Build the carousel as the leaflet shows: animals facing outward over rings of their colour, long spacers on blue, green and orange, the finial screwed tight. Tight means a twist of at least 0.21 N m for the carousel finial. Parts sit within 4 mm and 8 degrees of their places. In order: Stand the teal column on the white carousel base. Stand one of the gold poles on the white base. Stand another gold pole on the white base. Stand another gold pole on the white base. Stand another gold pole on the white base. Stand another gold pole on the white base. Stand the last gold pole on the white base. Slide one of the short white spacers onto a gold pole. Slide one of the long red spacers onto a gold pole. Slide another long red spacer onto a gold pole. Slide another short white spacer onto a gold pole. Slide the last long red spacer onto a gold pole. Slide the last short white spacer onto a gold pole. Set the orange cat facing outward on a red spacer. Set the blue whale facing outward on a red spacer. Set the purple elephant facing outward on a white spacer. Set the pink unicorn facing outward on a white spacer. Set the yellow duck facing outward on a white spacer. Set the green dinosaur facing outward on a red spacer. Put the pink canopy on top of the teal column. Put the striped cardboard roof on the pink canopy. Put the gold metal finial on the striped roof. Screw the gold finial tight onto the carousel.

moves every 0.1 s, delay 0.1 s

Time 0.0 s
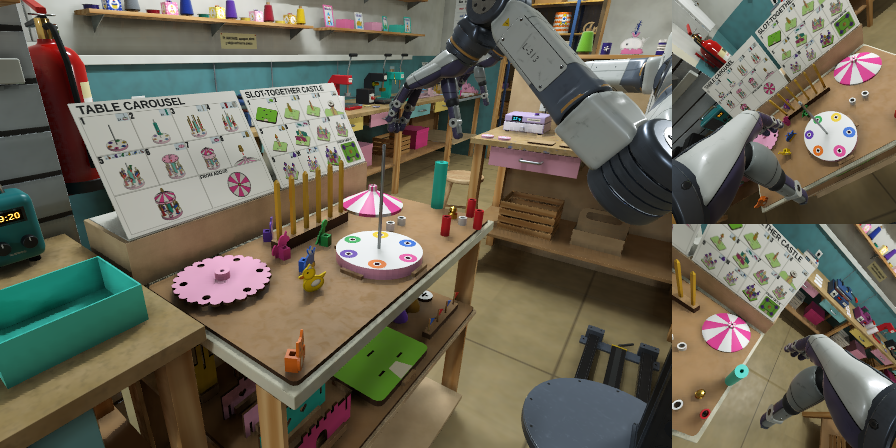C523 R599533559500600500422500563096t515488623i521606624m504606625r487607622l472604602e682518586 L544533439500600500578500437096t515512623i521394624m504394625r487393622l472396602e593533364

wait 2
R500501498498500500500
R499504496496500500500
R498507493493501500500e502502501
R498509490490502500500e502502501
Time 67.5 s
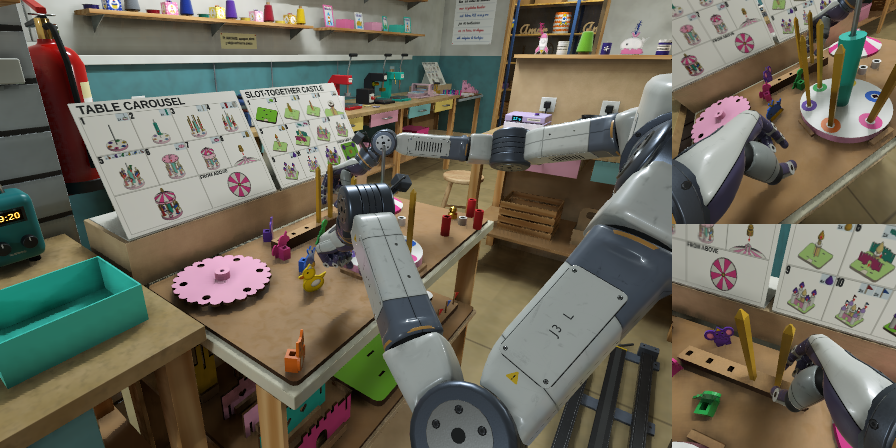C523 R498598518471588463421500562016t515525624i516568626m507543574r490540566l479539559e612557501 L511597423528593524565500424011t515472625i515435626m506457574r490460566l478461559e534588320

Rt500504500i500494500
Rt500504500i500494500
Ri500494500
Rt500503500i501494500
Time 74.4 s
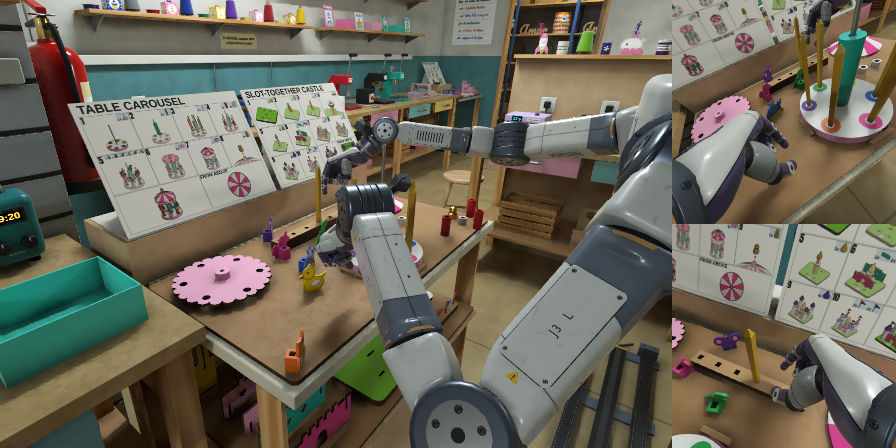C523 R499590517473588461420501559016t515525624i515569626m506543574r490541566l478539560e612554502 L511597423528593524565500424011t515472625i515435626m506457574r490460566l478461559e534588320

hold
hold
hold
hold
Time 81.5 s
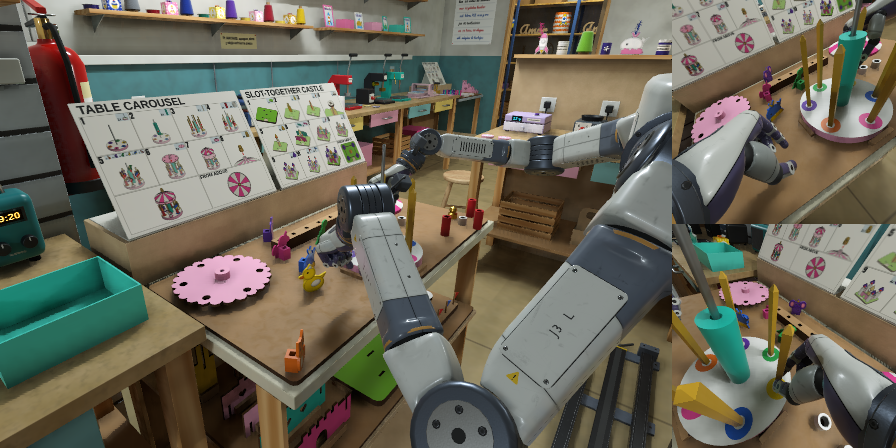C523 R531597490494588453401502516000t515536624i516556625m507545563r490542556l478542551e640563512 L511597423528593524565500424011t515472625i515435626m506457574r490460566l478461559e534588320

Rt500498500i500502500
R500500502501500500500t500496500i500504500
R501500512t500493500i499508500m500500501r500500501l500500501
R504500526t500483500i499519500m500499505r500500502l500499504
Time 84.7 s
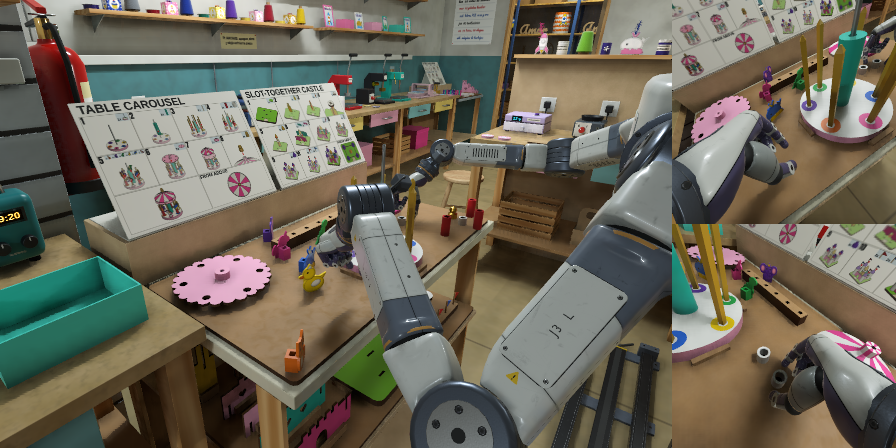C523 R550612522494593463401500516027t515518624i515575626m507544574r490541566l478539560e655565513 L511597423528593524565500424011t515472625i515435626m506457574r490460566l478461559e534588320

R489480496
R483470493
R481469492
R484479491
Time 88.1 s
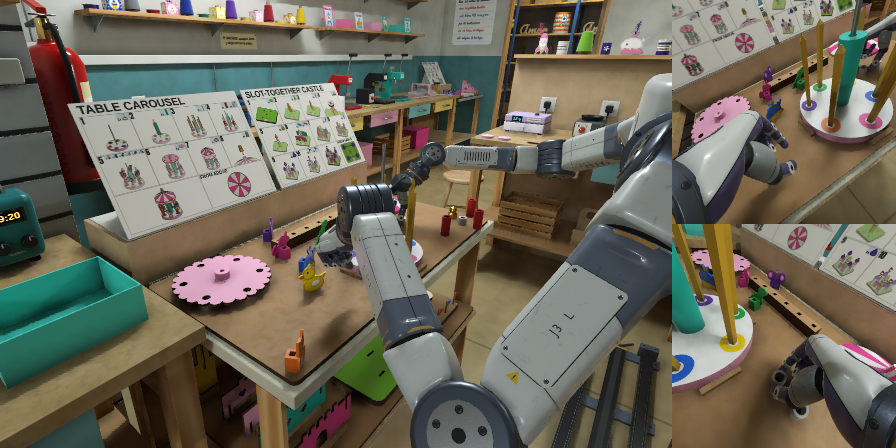C523 R541611513494593463401500516010t515527625i516562626m507544574r490541566l478539560e648566512 L511597423528593524565500424011t515472625i515435626m506457574r490460566l478461559e534588320

R500494500t501512496i502489496
R499484500t501513496i502488496m500500497r500500497
R494470498t501513497m500500497r500500497l501501497
R488459496m500500497
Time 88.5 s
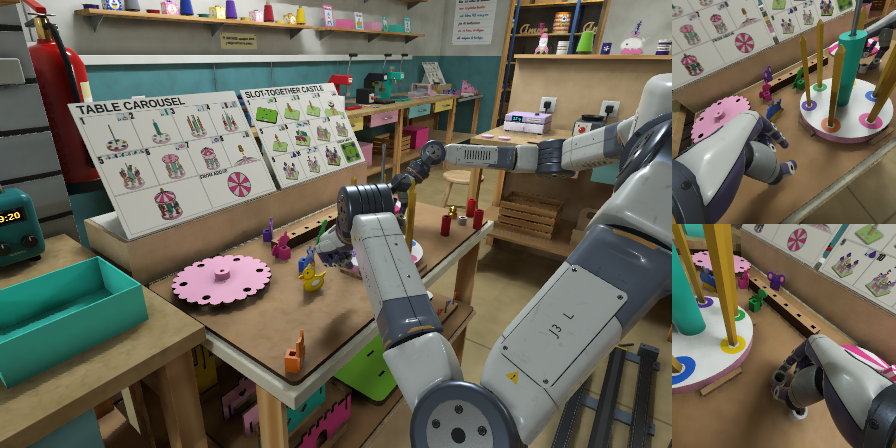C523 R541609513494593463401500516009t515528624i516560625m507544571r490540563l479539557e648565513 L511597423528593524565500424011t515472625i515435626m506457574r490460566l478461559e534588320

R482450492t501512497m500500497r500500497
R479444489m500500497r500501497l500500498e478475505
R478440485500499500500e476472504
R480440481t502512497m500500497r500501497l500500498
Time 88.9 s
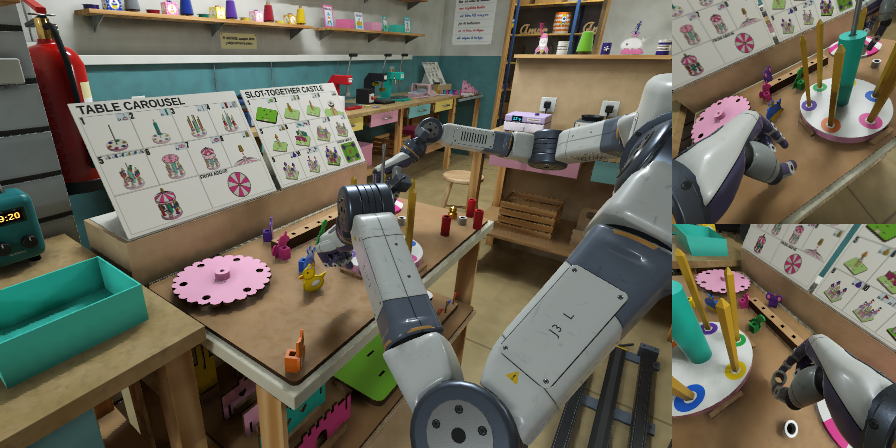C523 R535591511494593463401500516009t515528624i516560625m507544568r490541560l479540554e643558514 L511597423528593524565500424011t515472625i515435626m506457574r490460566l478461559e534588320

R485442477
R490445472m500500497r500501498l500501498
R497453470
R502463468
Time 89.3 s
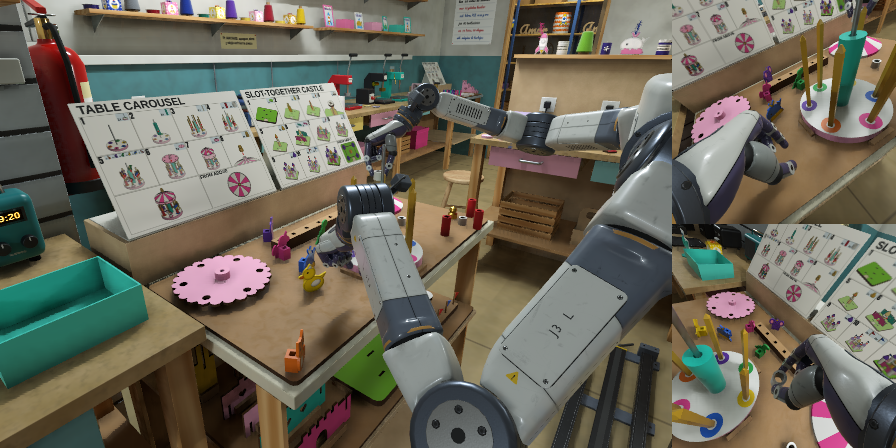C523 R529572504494593463401500515009t515528624i516560625m507544565r490541557l479540552e635549515 L511597423528593524565500424011t515472625i515435626m506457574r490460566l478461559e534588320

R506479472m500501499r499501499l500501499
R507495479
R506505488
R504506495
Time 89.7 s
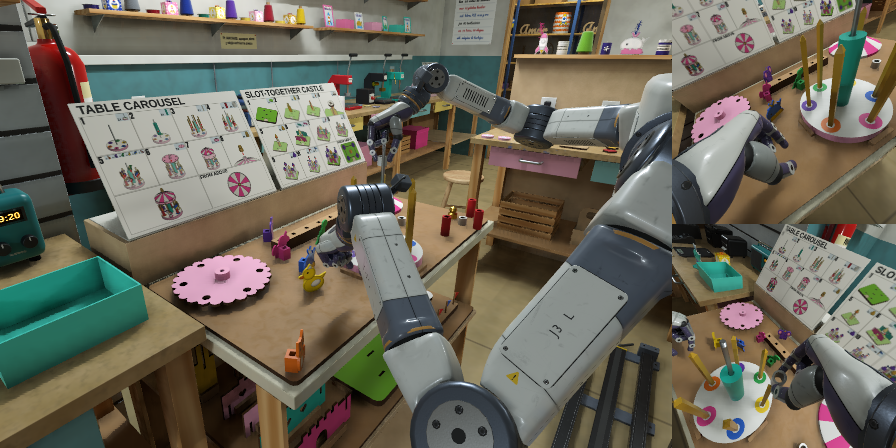C523 R530559491494593464401499515010t515528624i516560625m507545563r490543556l478541551e634545515 L511597423528593524565500424011t515472625i515435626m506457574r490460566l478461559e534588320

hold
hold
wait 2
R499501500
R498503500
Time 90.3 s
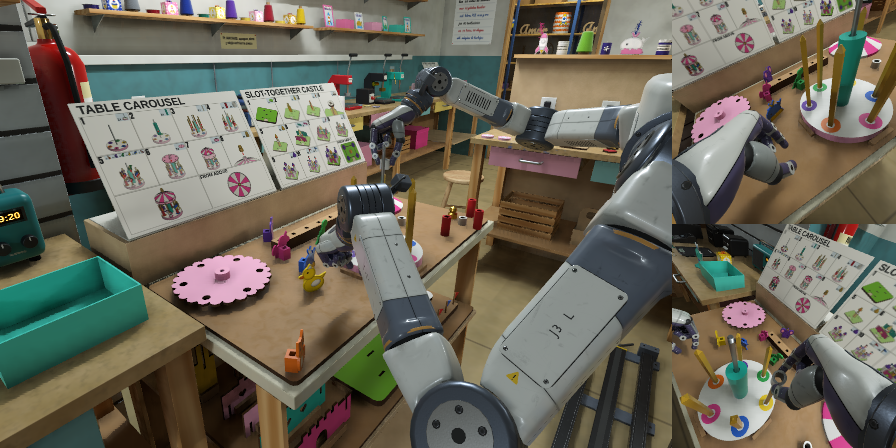C523 R531561490494593463401500515010t515528624i516560625m507545563r489543556l478542551e635546516 L511597423528593524565500424011t515472625i515435626m506457574r490460566l478461559e534588320

R497506500501500499500
R498507500
R499506500
R500506501
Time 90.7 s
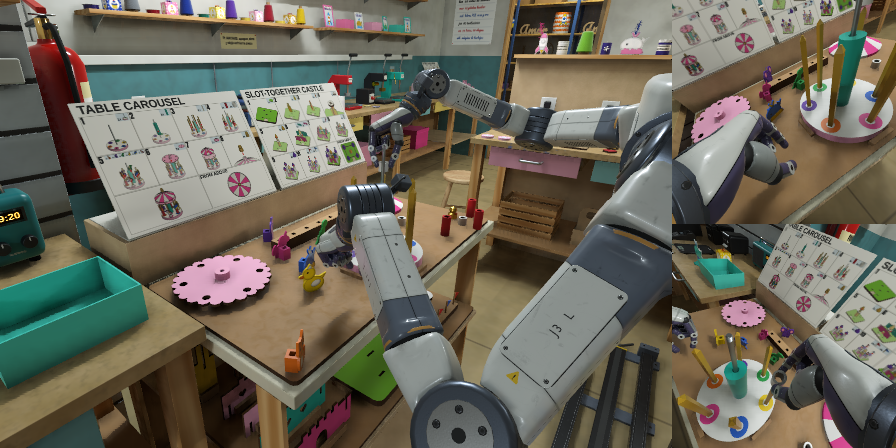C523 R530563490495593464401500515010t515528624i516560625m507545563r489543556l478542551e634547515 L511597423528593524565500424011t515472625i515435626m506457574r490460566l478461559e534588320

R500506501
R500507500
R500507500
R500507500
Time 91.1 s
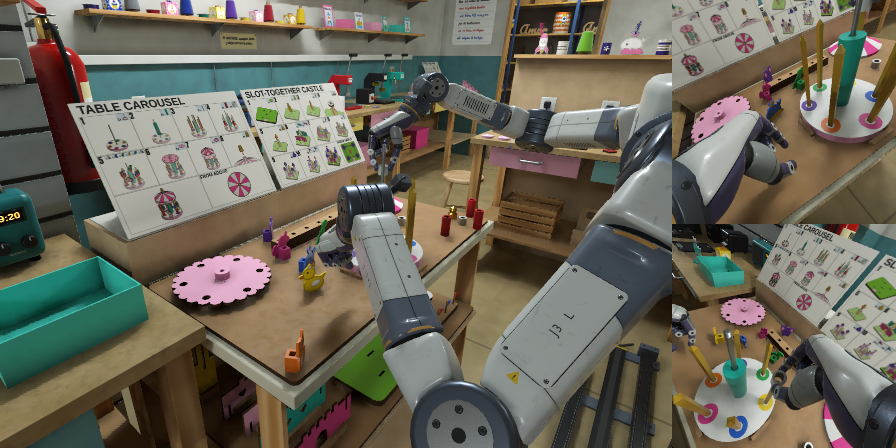C523 R530565490495593464401500515010t515528624i516560625m507545563r489543556l478542551e634548515 L511597423528593524565500424011t515472625i515435626m506457574r490460566l478461559e534588320

R500506500e503499501
hold
hold
hold
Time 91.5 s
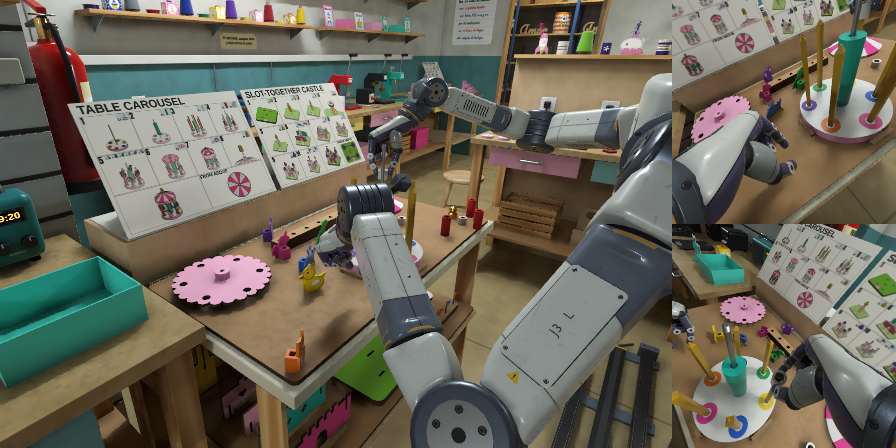C523 R530567490495593464401500515010t515528624i516560625m507545563r489543556l478542551e635548515 L511597423528593524565500424011t515472625i515435626m506457574r490460566l478461559e534587320

R500500500
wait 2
R501513500
R501527500
R501541500
R500546500
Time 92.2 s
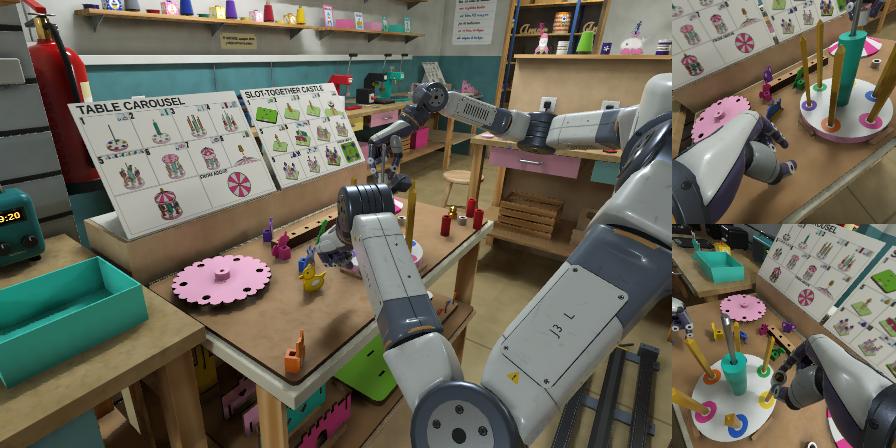C523 R531571490495593464401500515010t515528624i516560625m507545563r489543556l478542551e636550515 L511597423528593524565500424011t515472625i515435626m506457574r490460566l478461559e534588320

R500550500
R501550499
R501548499
R500544500
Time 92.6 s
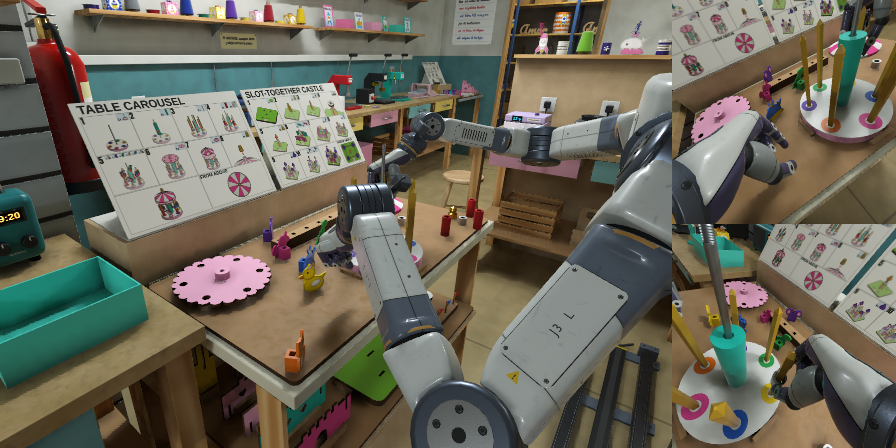C523 R531590490495593464401501515010t515528624i516560625m507545563r489543556l478542551e638559513 L511597423528593524565500424011t515472625i515435626m506457574r490460566l478461559e534588320

R500536500e503512496
R500528500
R500515500t502513497i501489497
hold
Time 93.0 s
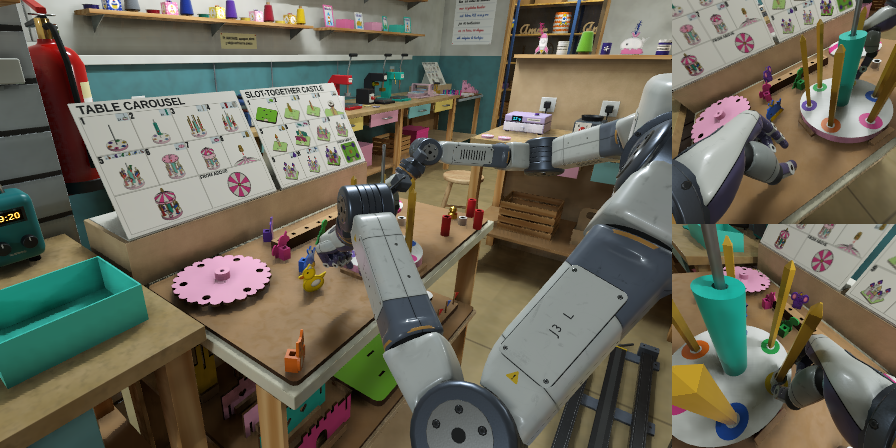C523 R531603490495593464401500515010t515528624i516560625m507545563r489543556l478542551e640564511 L511597423528593524565500424011t515472625i515435626m506457574r490460566l478461559e534588320

hold
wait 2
Rt501506498i501494498
R501502500499500500500t500501500i500501500
Rt500498500i500502500
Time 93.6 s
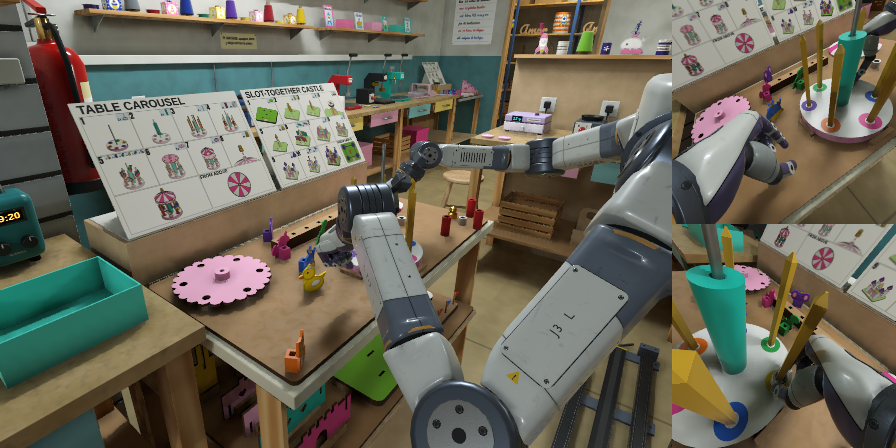C523 R531605490494593464401500515010t516529624i515561626m507545563r489543556l478542551e640565511 L511597423528593524565500424011t515472625i515435626m506457574r490460566l478461559e534588320

R501502502500500500500t500496500i499504500
R501500512t500491500i500511500m500500502r500499502l500499501
R506498524m500497504r501497503l501498505
R523492526t499497500i500507500m499500505r500498506l500499504
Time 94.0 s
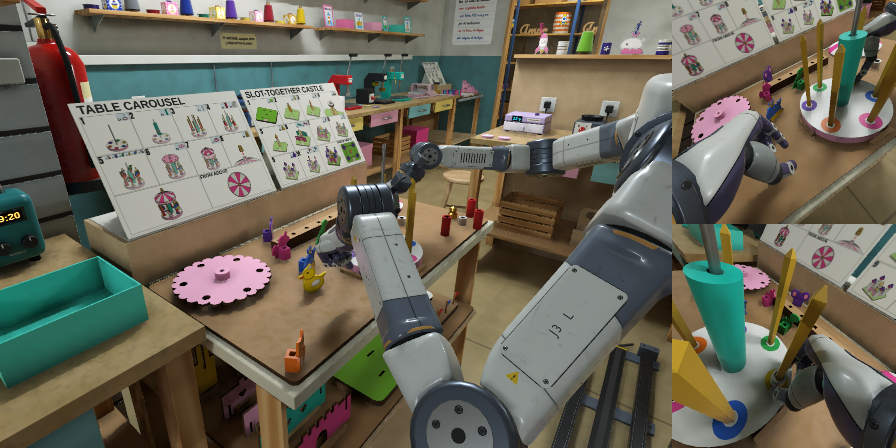C523 R531606490494593464401500515014t516526624i515564626m507545563r489543556l478542551e640565511 L511597423528593524565500424011t515472625i515435626m506457574r490460566l478461559e534588320

R543485520i500501500m499500506r500499504l501498504
R560478512m500500506r500500503l501499504
R567474509t500501500m500500506r500500502l501499504
R568473510499500500500m500499503r500500502l500501503
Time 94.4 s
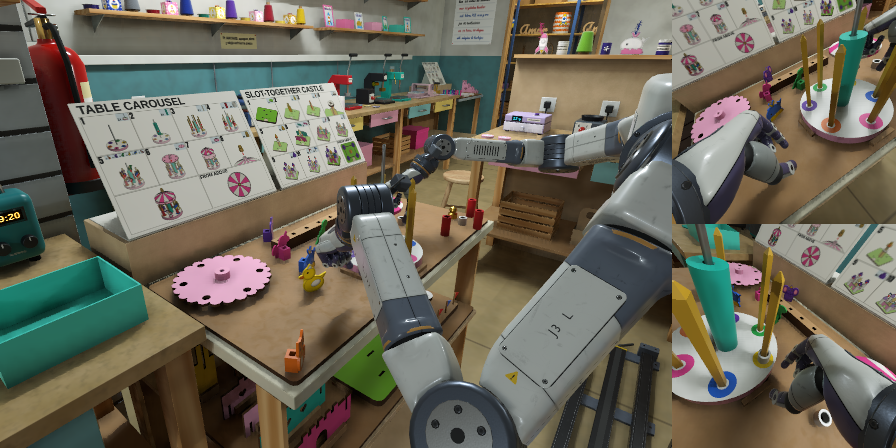C523 R544601499494593464401500515023t515521624i515573626m506544570r490540561l478539556e654562515 L511597423528593524565500424011t515472625i515435626m506457574r490460566l478461559e534588320

R564474515m500500502r500500502l500500502
R557479520m500500501r500500502e556473499
R547486522r500500502
R533498517r500500502
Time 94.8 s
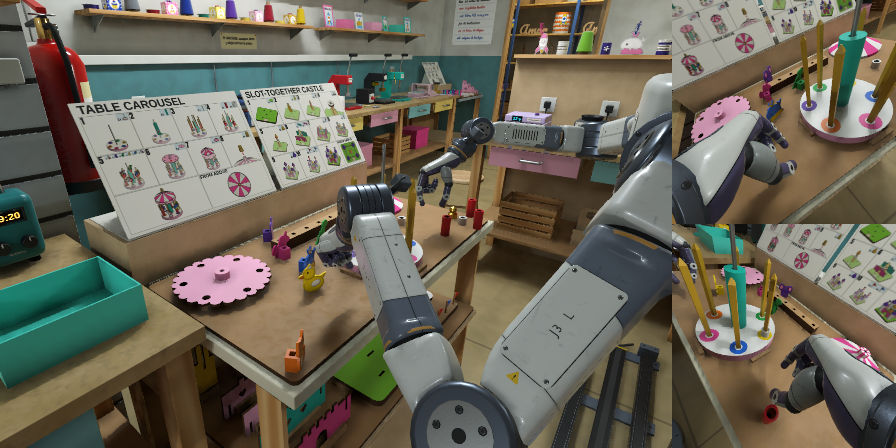C523 R569592505494593464401499516022t515521624i515572626m506543574r490540564l478539559e678553516 L511597423528593525565500424011t515472625i515435626m506457574r490460566l478461559e534588320

R520508510
R508510504
hold
R500501500
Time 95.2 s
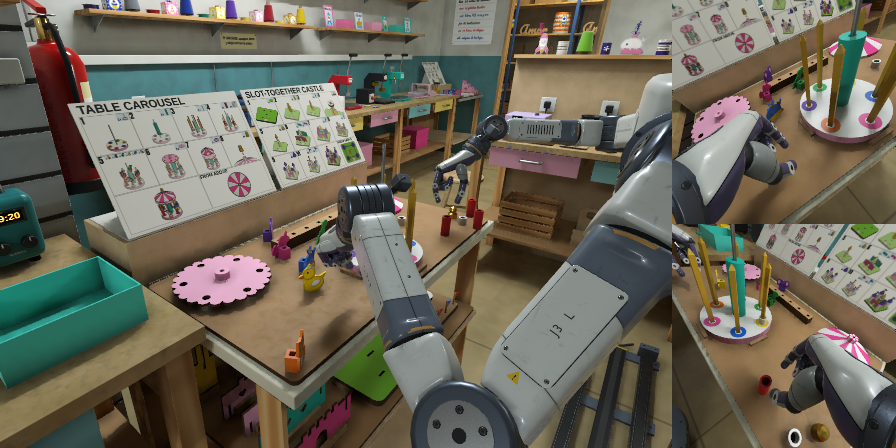C523 R579593509494593463401500515022t515521624i515572626m506543574r490540566l478539559e687549514 L511597423528593524565500424011t515472625i515435626m506457574r490460566l478461559e534588320

hold
hold
hold
R499513494t500497500i500503500
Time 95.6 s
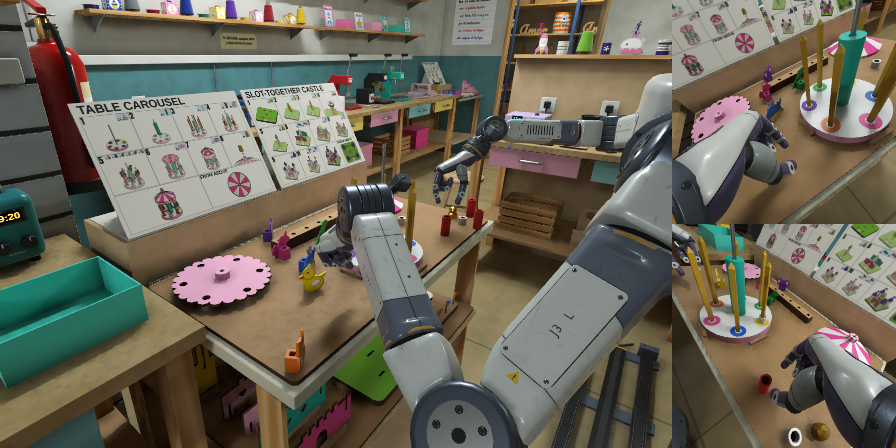C523 R579593509494593463401500515022t515521624i515572626m506543574r490540566l478539559e687549514 L511597423528593524565500424011t515472625i515435626m506457574r490460566l478461559e534588320

R498526488
R498532485
R498526489
R498516493
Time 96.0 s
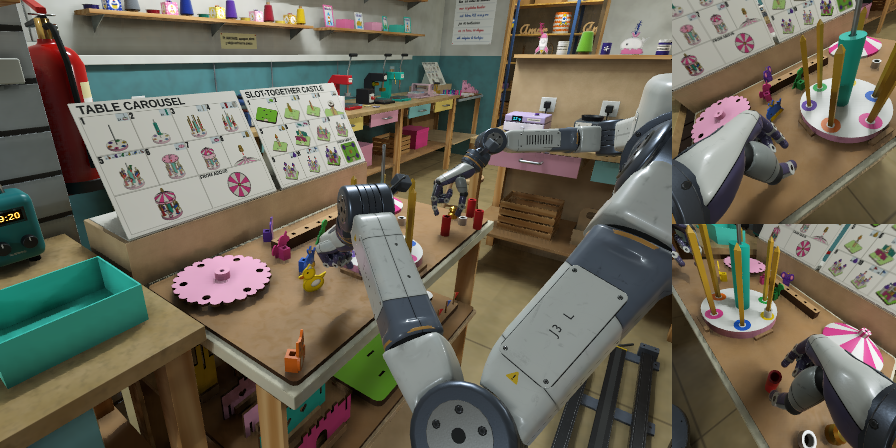C523 R578602505494593463401500515026t515519624i515575626m506543574r490540566l478539559e687552514 L511597423528593524565500424011t515472625i515435626m506457574r490460566l478461559e534588320

hold
hold
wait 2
Rt500506500i500493499
hold
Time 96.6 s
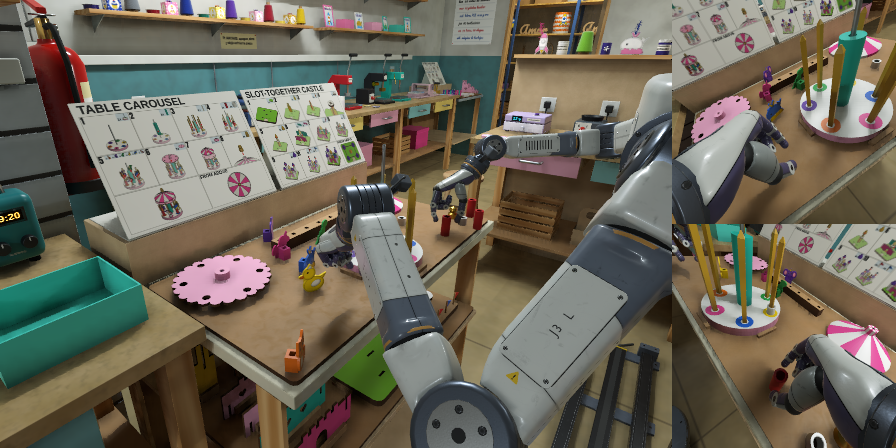C523 R578604504494593463401500515026t515519624i515575626m506543574r490540566l478539559e686553514 L511597423528593524565500424011t515472625i515435626m506457574r490460566l478461559e534588320

hold
Rt500505500i500496500
Rt500504500i500496500
Rt500504500
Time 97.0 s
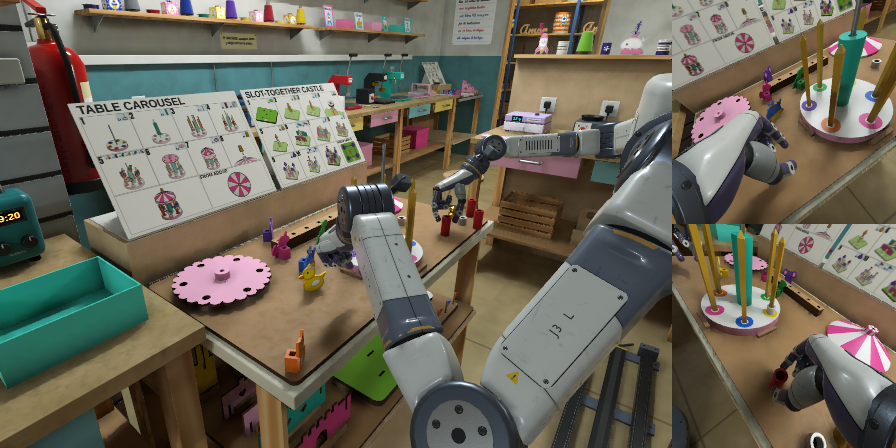C523 R578604504494593463401500515015t515526624i515568625m506543574r490540566l478539559e686553514 L511597423528593524565500424011t515472625i515435626m506457574r490460566l478461559e534588320

Rt500504500i500496500
Rt500505500i500496500
Ri500496500
Rt500501500i500499500
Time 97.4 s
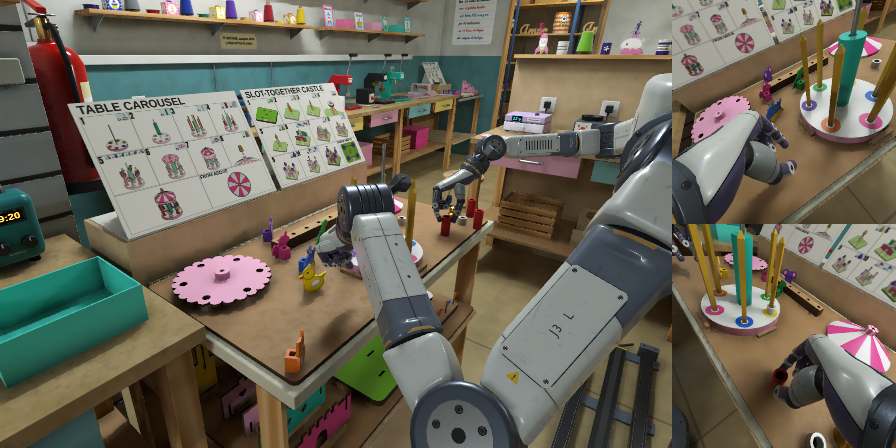C523 R578604504494593463401500515010t515529625i515564625m506543574r490540566l478539559e686553514 L511597423528593524565500424011t515472625i515435626m506457574r490460566l478461559e534588320

Rt501505498i501495498m500500499r500500499l500500499
Rt501510497i501491497m500500497r500500497l501500497
R500494500t501511497i501489497
R499482499m500500497r500500497l501501497
R495467495t501511497m500500497r500500497l501501497
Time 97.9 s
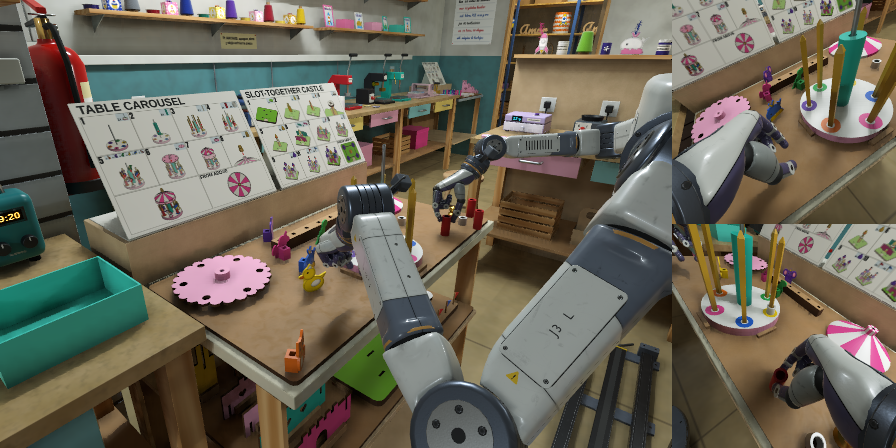C523 R578604504494593463401500515008t515530624i515563625m506544572r490540563l479539557e686553514 L511597423528593524565500424011t515472625i515435626m506457574r490460566l478461559e534588320

R489454489m500500497
R481445484m500500497r500500497l500500498
R476441479m500500497r500501497l500500498e472490510
R472441476
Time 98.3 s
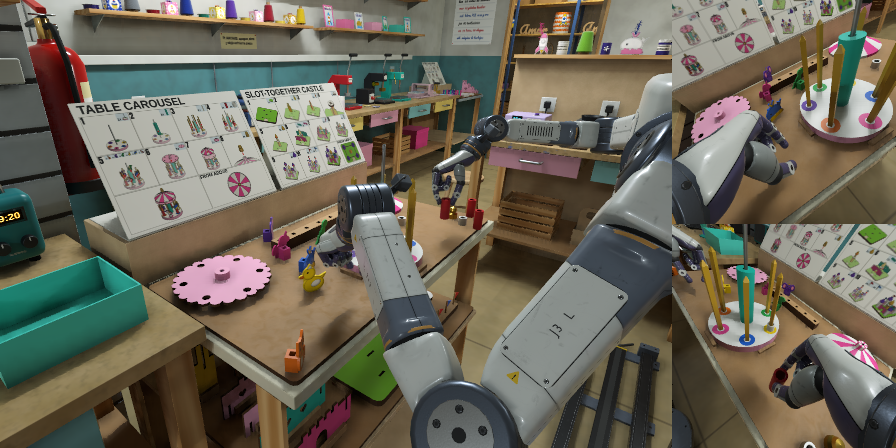C523 R574588501494593463401500515008t515531624i515563625m507544568r490540560l479540554e683551515 L511597423528593524565500424011t515472625i515435626m506457574r490460566l478461559e534588320

R469441473t500511497m500500497r500501498l500501498
R467445471
R465448469
R465456469m500501498r500501499l500501499
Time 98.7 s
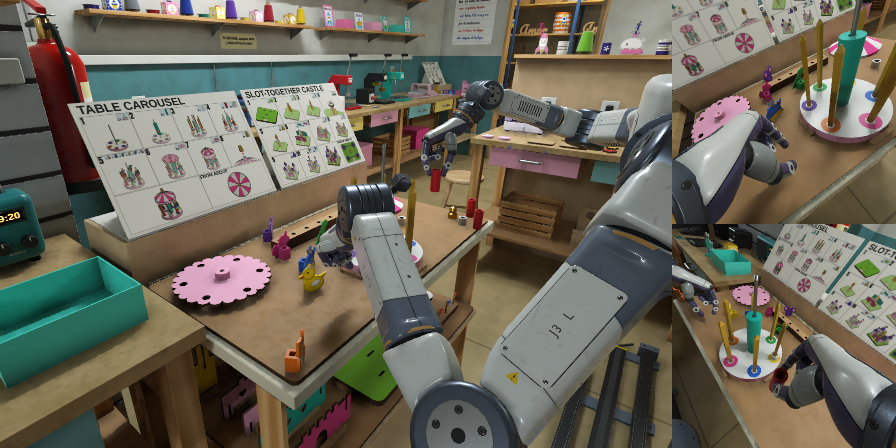C523 R563566491494593463401500515008t515531624i515563625m507544565r490541558l479540552e667547519 L511597423528593524565500424011t515472625i515435626m506457574r490460566l478461559e534588320

R466465470
R472481476
R479497482r499501499
R488507490
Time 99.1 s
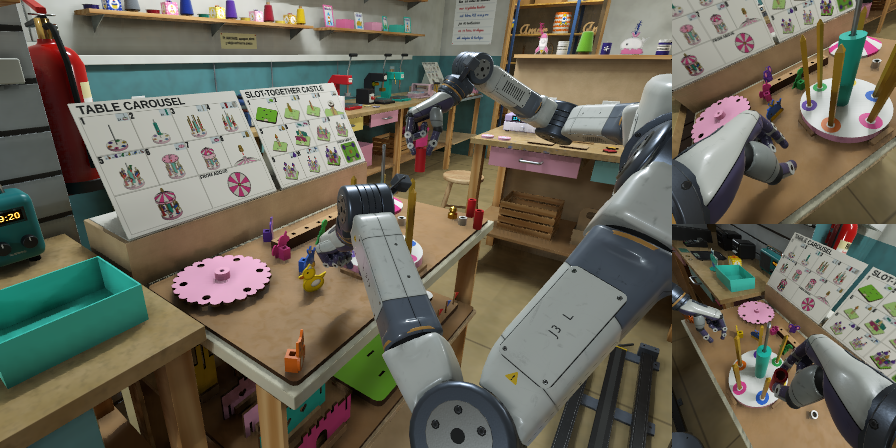C523 R550552480494593463401500515008t515531624i515563625m507545563r490542557l478541551e648543519 L511597423528593524565500424011t515472625i515435626m506457574r490460566l478461559e534588320

R495507495
hold
hold
hold
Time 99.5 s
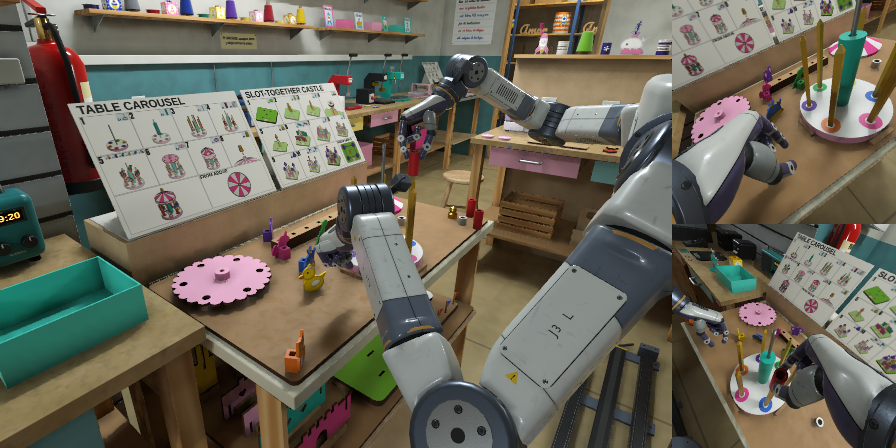C523 R547554477494593463401500515008t515531624i515563625m507545563r490542556l478542551e645544518 L511597423528593524565500424011t515472625i515435626m506457574r490460566l478461559e534588320

hold
R500502500499500502500
R501505500
R501509501499500502500
R500511501
